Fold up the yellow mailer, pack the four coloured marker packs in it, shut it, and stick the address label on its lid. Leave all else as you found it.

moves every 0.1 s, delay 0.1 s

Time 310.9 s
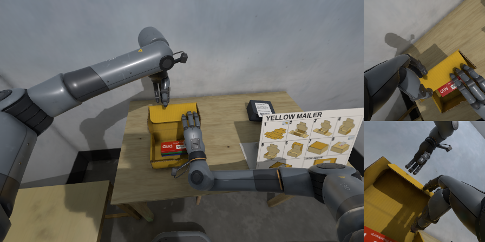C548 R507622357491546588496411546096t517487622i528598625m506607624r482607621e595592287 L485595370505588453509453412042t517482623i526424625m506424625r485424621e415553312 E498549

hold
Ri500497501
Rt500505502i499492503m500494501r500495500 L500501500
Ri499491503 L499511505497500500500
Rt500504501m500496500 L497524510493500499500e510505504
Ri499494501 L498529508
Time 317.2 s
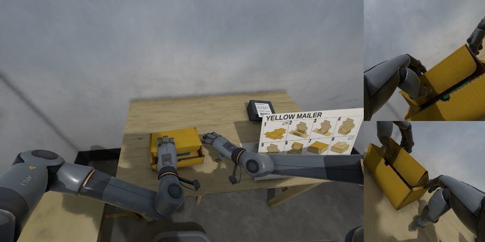C548 R534647344473589535446455572093t517492623i529602624m506602625r482602621e620560277 L488634337489578561513562423037t516478623i526425625m506424625r485424621e410587295 E498549

Ri499495502 L501500493487499498500t501501500i500499500m500499500r500497500
L501500493485500498500t501504500i500496500m500497500r500495500e494496499
L501502493485500497500t500512500i501490500m500492499r499491500e494495499
Ri499494501 L501505493486500497500t500513500i501490500m500492499r499493500e495497498
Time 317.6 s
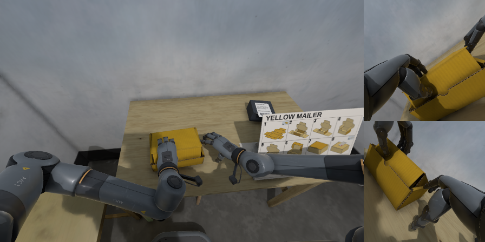C548 R534647344473589536446455572093t517492623i529602625m506602625r482602621e620560277 L489634333492590544515544412049t517483624i527419625m506418625r484418621e407586294 E498549

L501507494487500498500t500508500i501492500m500494499r500497500
L501507495488500498500t500502500i500495499m500498499r500502500
L501508497490500498500t500499500m500501499
L500511498492500498500i500502500m500503500
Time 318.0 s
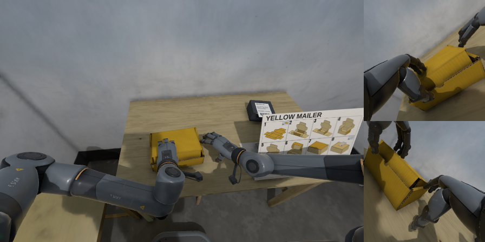C548 R534647344473589536446455572093t517492623i529602625m506602625r482602621e620560277 L490637330495596527516528405064t517491624i528410624m506410624r484416621e406586293 E498549

L500512499494500499500i500505501m500505500
L500512500495500499500i499506501m500505500
L500508500m500505500
Lm500504500
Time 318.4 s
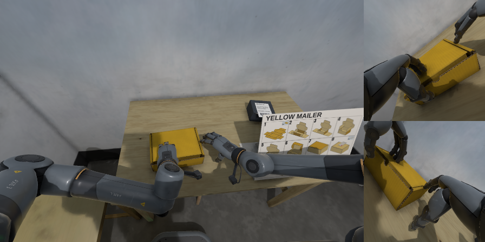C548 R534647344473589536446455572093t517492623i529602624m506602625r482602621e620560277 L490642330496598520516521404059t517490624i527415625m506415624r484416621e406587292 E498549

Li500502500m500503501
Ri499495502
hold
Lm500502500
R501502500t500504500m500498500r500499500 L500499501t500498500i500502500m500504500r500502500
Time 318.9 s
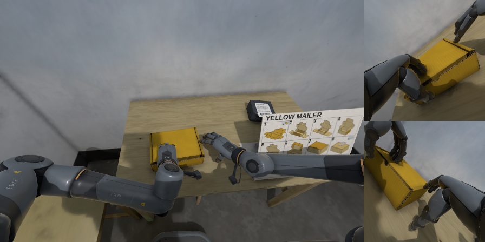C548 R534647344473589536446455572093t517492623i529602625m506602625r482602621e620560277 L489642330496598521516521404058t517490624i527417625m506416625r484416621e405587292 E498549

R505489502t500510500i499492500m500492500r501493500 L497481503500500500500t500495500i500504500m500506500r500505500e496491504
R509473505t500513500i499489500m500488500r501489500 L492462507502501500500i500504500m500505500e490482505
R506463509t500513500m500488500r501489500 L480466516507502501500t500496500i500505500m500505500r500505500e480477499
R500461512t500514500i499493499m500488500r501489500 L468481526512502501500t500496500i500504500r500504500e472475490
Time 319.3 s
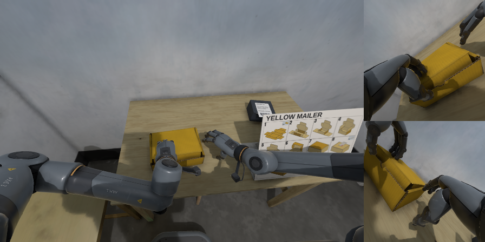C548 R536639345474590535446456572072t517503623i528591625m506592624r483593621e622552274 L487631332496597523515523404049t517486624i527421625m506422625r485421621e400580292 E498549

R496461515499500499500t500508500i499491499m500488500r501489500 L460492531514502501500t500495499i500503499e469475484
R494462516498501499500t500506500i499490500m500489500r501489500 L458497533515503501500t500501500i500501500r500501500e472476482
R494462516497503498500t500504500m500495500r500495500 L457499534515503502500t500495499i500504499m500502499r501506500e474478480
R494461516495505497500i500495500m500496500r500495500 L457499533515503502500e478480480
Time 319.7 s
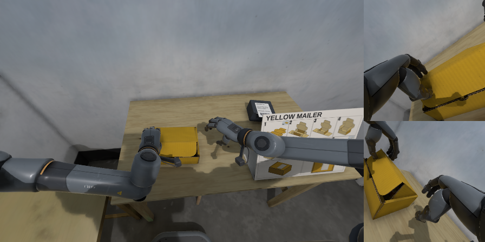C548 R535622351475591533446459573049t517514623i527581625m506578625r484580621e622542275 L471627346496590543511543411044t517485623i526424625m506424625r485424621e388570285 E498549

R493462516494506496500t500503500i500496500m500498500 L457499531515503501500t500493500i500504500m500502500r500505500e482482482
R493463516493506495500t500505500i500496500m500497500 L458500530515503501500t500500501i500497501m500499501r500496500e486485485
R493463516492507495500t500501500i500498500m500499500e485461511 L458500531515503501500
R493462515492507495500e482461510 L458500532515503501500i500497500m500498500
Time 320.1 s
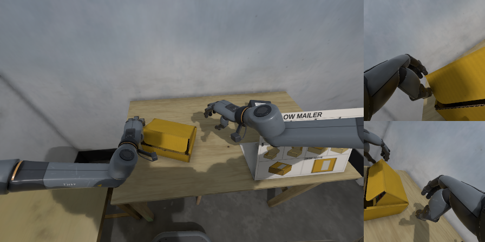C548 R533606358483595525450469581040t517519623i526576625m506575625r485577621e616525280 L452627361496578562506562422039t517481624i526426625m506425625r485427621e382563279 E498549

R493462515492507494500m500501500e481463509 L458499532514503501500t500501500
R492460517492507494500e480467509 L457497531515503501500
R491461516492507495500e480472509 L457498531515503501500
R490461515492507495500e481477509 L459499531514503501500
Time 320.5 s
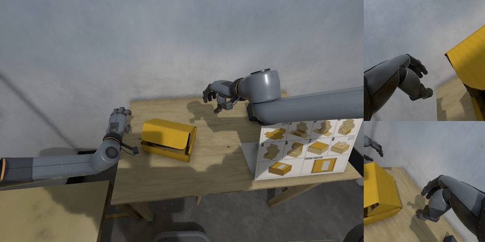C548 R530590364492599514457484589042t517518623i526575625m506576625r485576621e608511284 L434626375498563578502578437042t517482624i526424625m506424625r485424621e381562277 E498549

R493473510494505496500e487486507 L473500522510502501500
L490500509
R501498500
hold
